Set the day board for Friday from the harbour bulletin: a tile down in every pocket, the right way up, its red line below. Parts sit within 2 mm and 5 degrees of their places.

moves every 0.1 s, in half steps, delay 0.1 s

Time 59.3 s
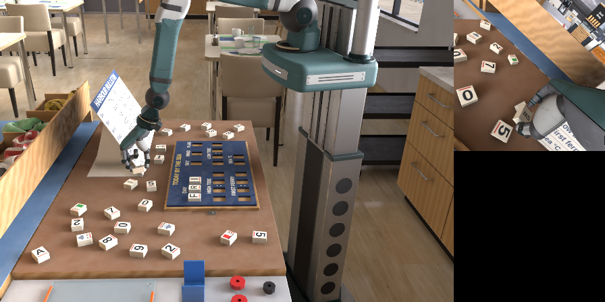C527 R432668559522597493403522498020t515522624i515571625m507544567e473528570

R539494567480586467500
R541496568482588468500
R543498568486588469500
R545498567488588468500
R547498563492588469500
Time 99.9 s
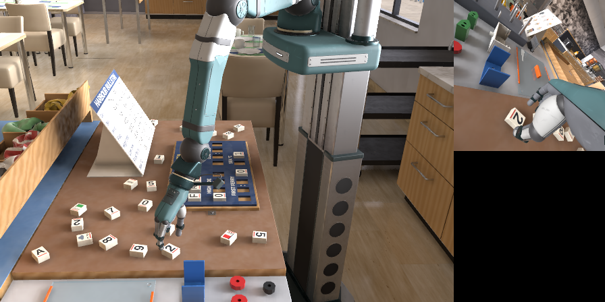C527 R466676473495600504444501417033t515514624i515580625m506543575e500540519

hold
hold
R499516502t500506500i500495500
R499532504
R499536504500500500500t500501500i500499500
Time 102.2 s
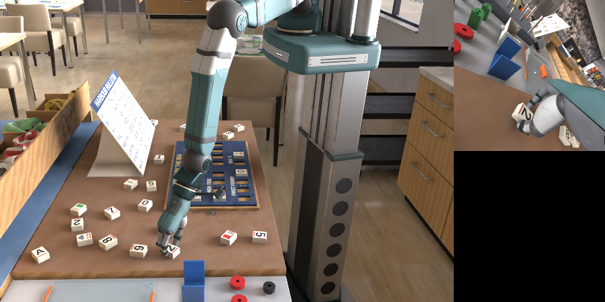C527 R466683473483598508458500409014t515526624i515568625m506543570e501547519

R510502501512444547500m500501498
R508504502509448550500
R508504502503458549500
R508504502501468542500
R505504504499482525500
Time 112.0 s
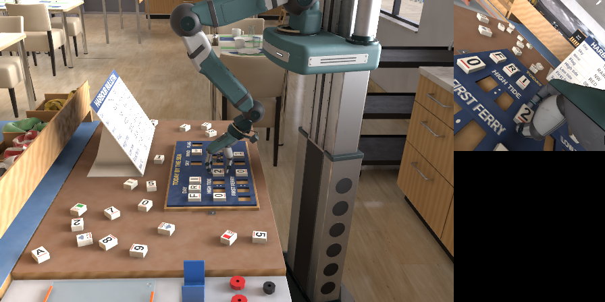C527 R495680573499600498401499488021t514521624i515570625m506544566e471557573

R500498500t500499500i500501500
R500494500t500496500i500503500
R500482500t500494500i500505500
R503468497500498500500t500493500i500508500m500499504
R511456474501482502500t501496500m500499505
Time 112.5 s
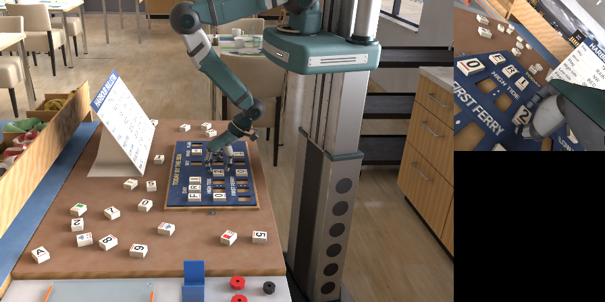C527 R495677573499600498401499488028t514517624i515575626m506544566e471555573

R524448446505462504500m500500506
R535456414509442505500i500501500m500500504
R541468393510428507500
R542478383510424507500m500500502
R543486379510424509500
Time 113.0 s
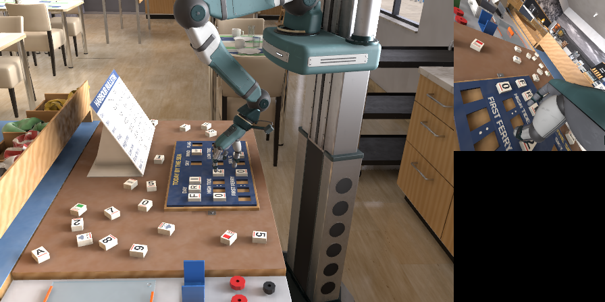C527 R503666551493600504420497440033t515514624i515580626m506543574e481544541

R545492378509426511500
R549496379507430510500
R551498379506436510500
R550502377505438512500
R550508377504442514500
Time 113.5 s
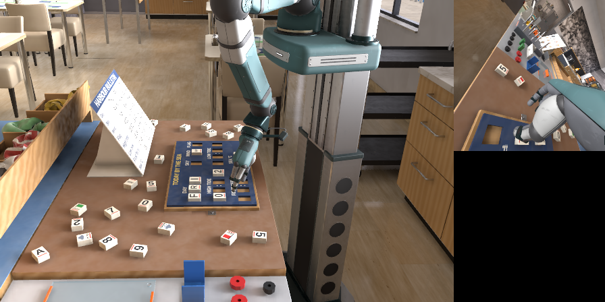C527 R513665520480598504470498405033t515514624i515580626m506544574e508534514

R549514379504448514500
R548524383502452513500
R546532390502458513500
R536540419502470509500
R525540449501482504500
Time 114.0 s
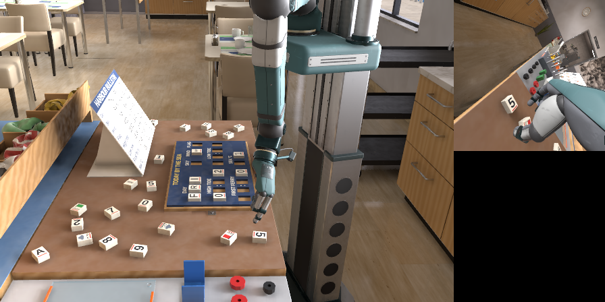C527 R523672492468595497509500400033t515514624i515580626m506544574e528535504

R513526477499492502500
R506510493
hold
hold
hold
hold
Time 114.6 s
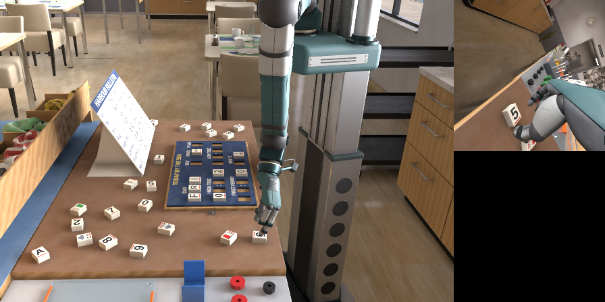C527 R525675489467594496513500401033t515514624i515580626m506544574e530538504

R504518499t500502500i500498500
R506536500500498500500t501506500i501494500m500500497
R504538501t500502500i500498500m499500500
R502530501t500506499i500494499m500500498
R500516500t500501500i500497500m500500501
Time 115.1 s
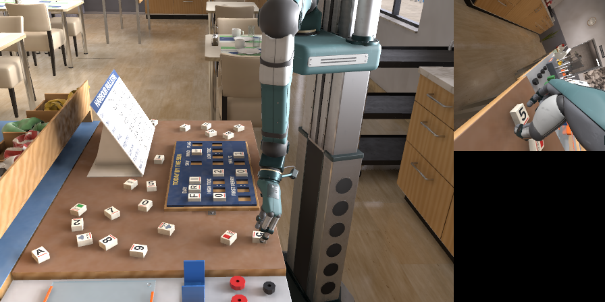C527 R525682489467594496514500401027t515518624i515576625m506544573e531545504

Rt500504499i500494499m500500499
R500500500t500499500i500502500m500500502
Rm500500501
Rt500504501i500496501
Rt500511501i500489501
Rt500511500i500488500
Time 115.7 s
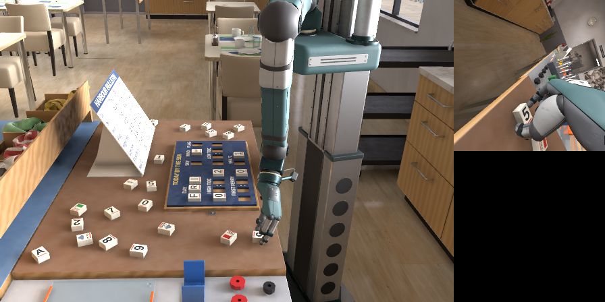C527 R525683489467594496514500401021t515521624i515572626m506543574e531545504

Rt500502500i500496499
Rt500503499i501495498m500500498
Rm500500497
R500500500499504498500t501508499i501494499m500500497
R498498499501520484500m500500497
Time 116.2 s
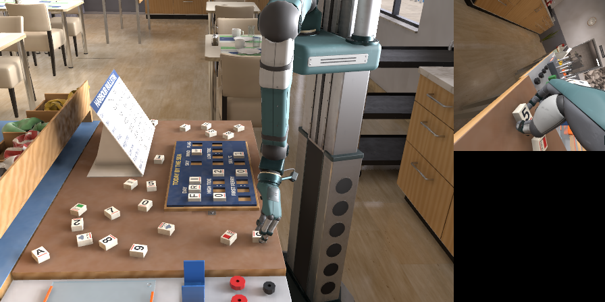C527 R525683489467594496514500401015t515524625i516566625m506544572e531545504

R494498498500538469500
R492498498499554460500t501506499m500500497
R492500500494562455500
R491500502488566455500
R492500506483568456500
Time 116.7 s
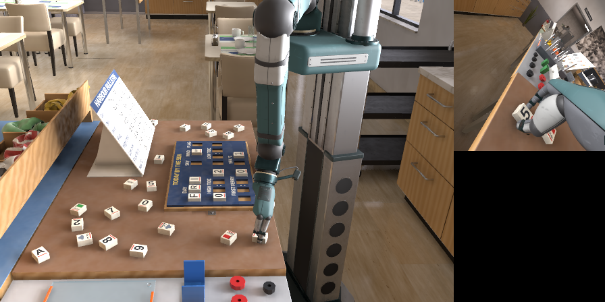C527 R525683489498600500471500404014t515526625i516567626m506544568e526544505

R494502507477566458500
R493504509472564459500
R493504510463562461500
R495506511457558461500
R499508512450552463500
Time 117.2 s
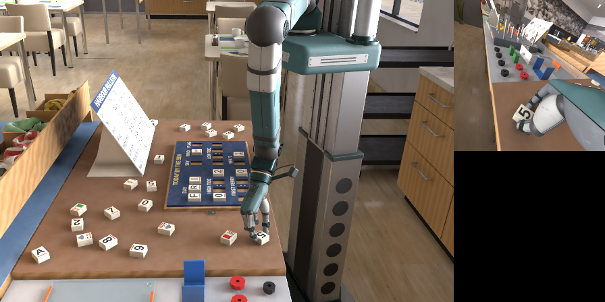C527 R525683490526591467423500436014t515526625i516567626m506544568e523554507

R499510512443546465500
R499510512444536472500
R499506510450526478500
R498490506468514487500
R496472505
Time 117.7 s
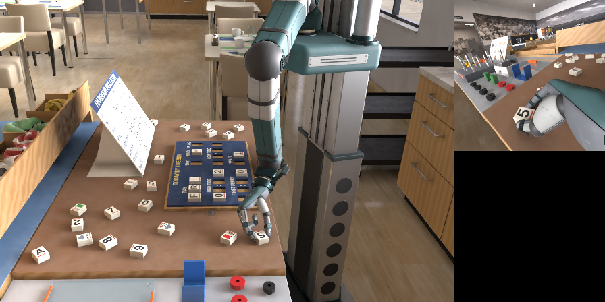C527 R525684490529561426407500464014t516526625i516567626m506544568e524572513

R491454531500506500500
R486446565504510499500
R478452598506518500500
R473464617508524500500
R472474627509530498500
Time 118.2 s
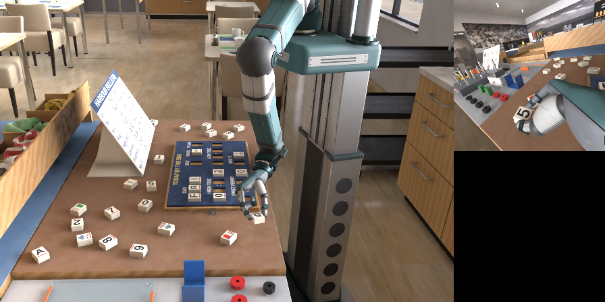C527 R521672506521559422403502475014t516526625i516567626m506544568e514568516

R474480630509534498500
R475484632509540496500
R475488630509546496500
R474492630507552496500
R472494627507558496500
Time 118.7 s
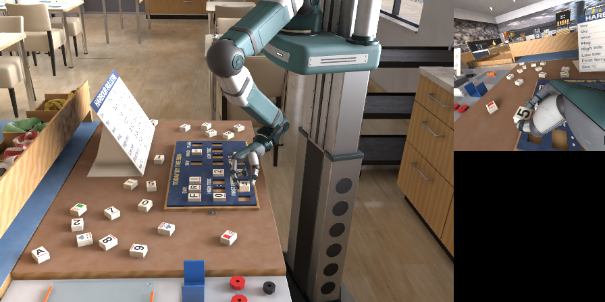C527 R514668539496565424401506510014t516526625i516567626m506544568e493576538

R473496625508562494500
R474498620509564492500
R475500618507566491500
R475500616504568493500
R475502616505568491500
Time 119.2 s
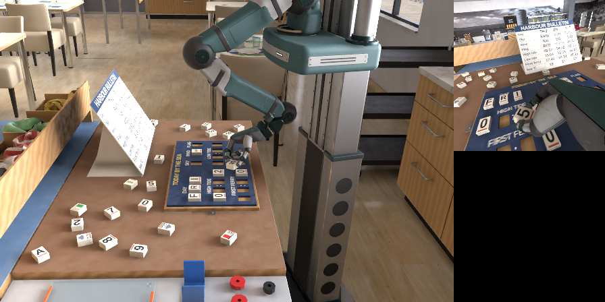C527 R507667567464570438418509557014t516526625i516567626m506544568e479578571

R476506620503566490500
R476510622503562490500
R475512626501558490500
R471518625501550490500
R472524621499542489500
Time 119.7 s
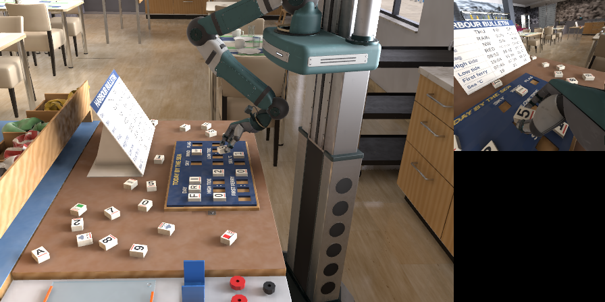C527 R498669602441575469468513594014t516526625i516567626m506544568e483567623

R479530596498530491500
R488532563500518494500
R497522532
hold
R501502502500502500500
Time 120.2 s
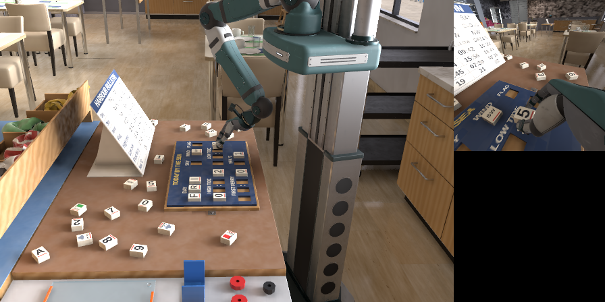C527 R494676620440578480487515598014t516526625i516567626m506544568e489563636

hold
hold
hold
R504510499499508510500t501507498i500494499m500500499
R509518498498514520500
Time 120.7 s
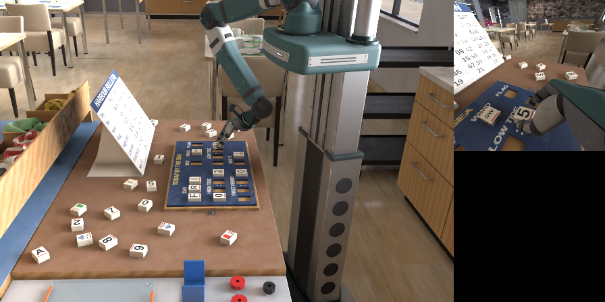C527 R494676620440577480488515598014t516526625i516567626m506544568e489563636

R507518498499512516500
R502514501
R495508505
R492504506502500501500
R493508502510500517500
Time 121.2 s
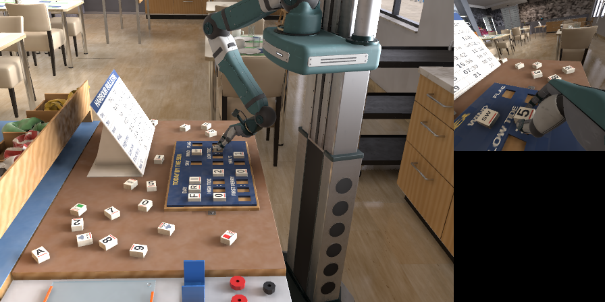C527 R494679621431571484493515599014t516526624i515566626m506544567e492571635

R497514497518502532500
R504514493517502534500
R504514493514502525500
R501510496506500514500
hold
